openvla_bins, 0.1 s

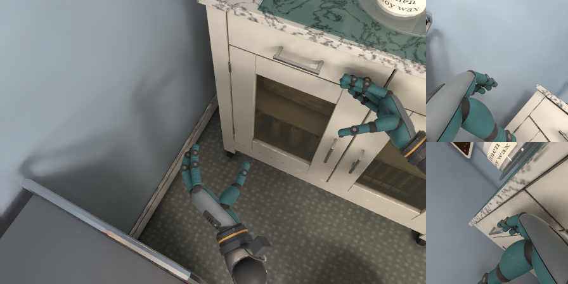R 265 -73 721, -98 -13 15, 17 -94 30, 96, tips 15 -12 123, 21 106 124, 4 106 125, -13 107 122, -28 104 102. L 14 35 719, 23 -84 50, 95 30 7, 94, tips 15 6 124, 21 -102 125, 4 -104 125, -12 -103 122, -28 -103 103. Camera 1475, -8 -43 -90

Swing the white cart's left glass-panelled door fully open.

128 128 128 128 128 128 255 128 128 128 128 128 128 128 128 128 128 128 128 128 128 128 139 126 143 123 128 127 247 127 127 128 128 128 128 128 127 128 128 128 128 128 128 128
